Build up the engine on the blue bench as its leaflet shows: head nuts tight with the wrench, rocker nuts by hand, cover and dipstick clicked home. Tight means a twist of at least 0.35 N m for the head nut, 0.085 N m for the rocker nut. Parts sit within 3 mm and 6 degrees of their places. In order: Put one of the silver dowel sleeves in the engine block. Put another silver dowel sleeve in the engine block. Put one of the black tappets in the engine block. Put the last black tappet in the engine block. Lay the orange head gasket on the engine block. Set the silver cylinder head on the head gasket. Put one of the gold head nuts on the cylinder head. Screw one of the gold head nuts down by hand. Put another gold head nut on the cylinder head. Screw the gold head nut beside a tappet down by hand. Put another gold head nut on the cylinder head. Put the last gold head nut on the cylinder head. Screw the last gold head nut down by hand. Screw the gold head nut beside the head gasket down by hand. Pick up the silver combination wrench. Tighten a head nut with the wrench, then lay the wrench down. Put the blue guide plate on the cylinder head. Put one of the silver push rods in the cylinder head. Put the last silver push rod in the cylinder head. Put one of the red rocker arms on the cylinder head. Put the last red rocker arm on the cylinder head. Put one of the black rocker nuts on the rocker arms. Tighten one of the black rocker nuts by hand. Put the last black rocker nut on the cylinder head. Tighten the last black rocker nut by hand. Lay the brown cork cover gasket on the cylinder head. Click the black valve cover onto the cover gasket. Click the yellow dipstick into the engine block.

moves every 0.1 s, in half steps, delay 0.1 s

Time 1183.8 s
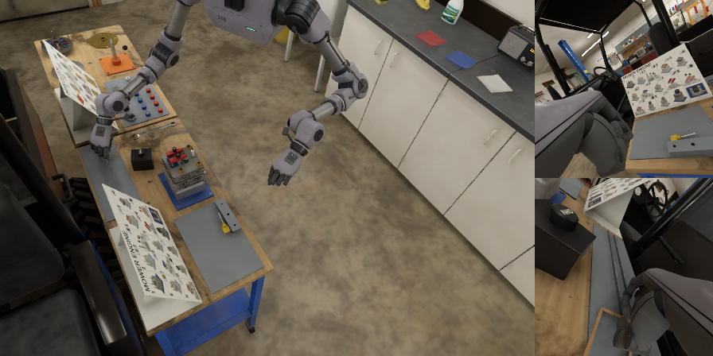C552 R356812510488599494496494400007t516529608i522561609m505543574r489540566l473538559e413737590 L527755441472594478552534579000t521456580i520453625m505456574r489460566l473463560e603719535

Rt500501500i500499500r500499500
Rt499501501i500503501m500500502r500500501l500500501
Rm500500501
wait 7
R498502500
R498506500
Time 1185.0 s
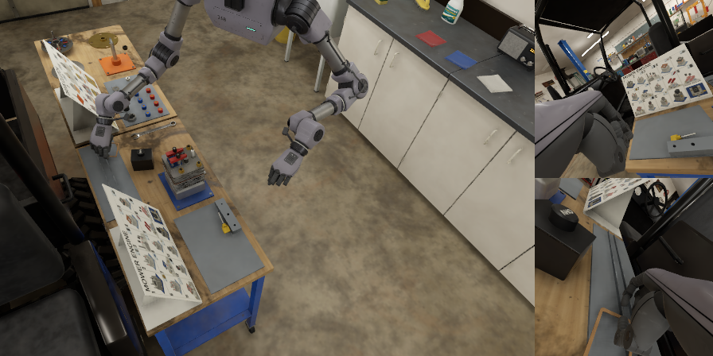C552 R356812510488599494496494400006t515531608i522562609m505543574r489540566l473538559e413737590 L527755441472594478552534579000t521456580i520453625m505456574r489460566l473463560e603719535

R498510498
R498514498
R498514498
R498514500
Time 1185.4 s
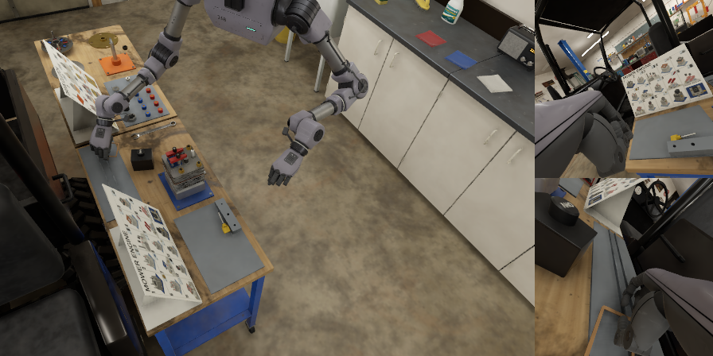C552 R355814510488599494496494400006t515531608i522562609m505543574r489540566l473538559e413737589 L527755441472594478552534579000t521456580i520453625m505456574r489460566l473463560e603719535

R500510500
R500506500
R500504500
hold
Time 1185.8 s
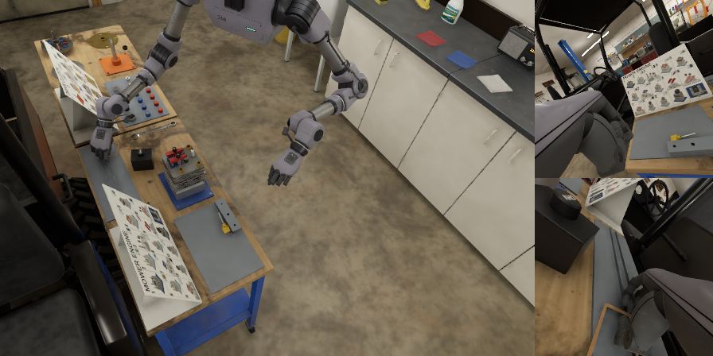C552 R355816510488599494496494400006t515531608i522562609m505543574r489540566l473538559e412736588 L527755441472594478552534579000t521456580i520453625m505456574r489460566l473463560e603719535

hold
hold
hold
Ri500500501
hold
R502500500
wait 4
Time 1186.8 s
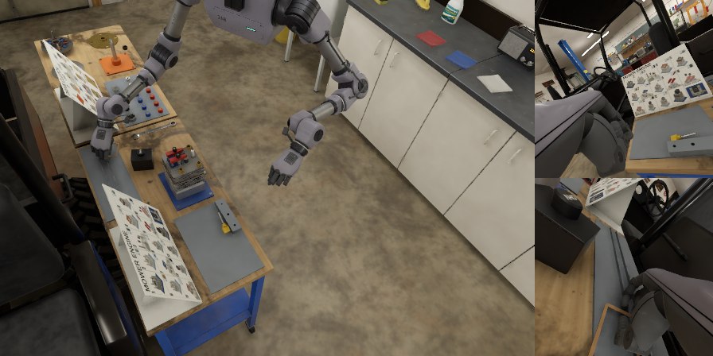C552 R355816510488599494496494400006t515531608i522562609m505543574r489540566l473538559e413737588 L527755441472594478552534579000t521456580i520453625m505456574r489460566l473463560e603719535

Ri500500499
hold
hold
hold
R500498500
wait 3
Rt501503500i500497500
Rt501505500i500496500
Ri499496500
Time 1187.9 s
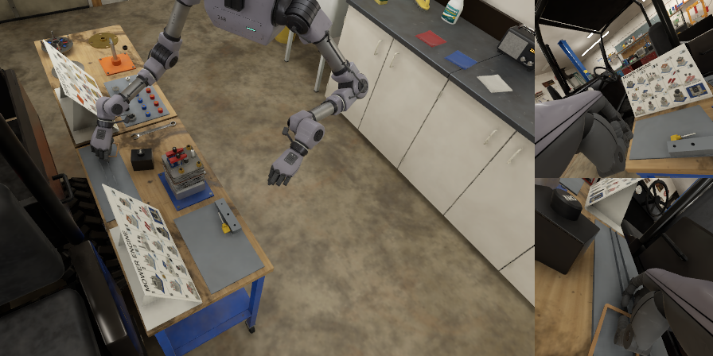C552 R355816510488599494496494400004t515533608i522560609m505543574r489540566l473538559e413737588 L527755441472594478552534579000t521456580i520453625m505456574r489460566l473463560e603719535

Rt500503500i500496500
Rt500502500i500496500
Rt500503500i500496500
Rt500503500i500496500
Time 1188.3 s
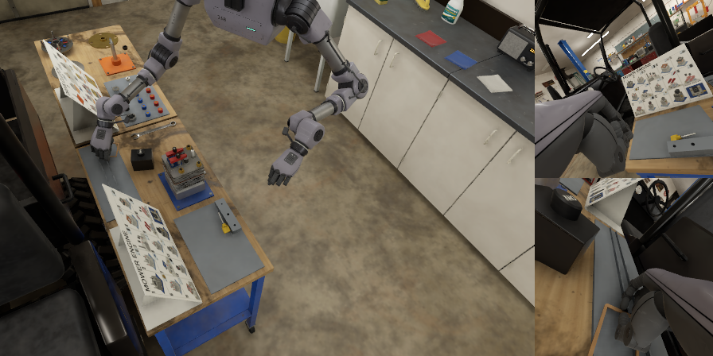C552 R355816510488599494496494400000t516537608i522555609m505543574r489540566l473538559e413737588 L527755441472594478552534579000t521456580i520453625m505456574r489460566l473463560e603719535

Rt500504500i500496500
Rt500499500i500500501
R500500502t500502498i500498498m500500499r500500499l500500499
Rt501503497i500497497m500500497r500500497l500500497
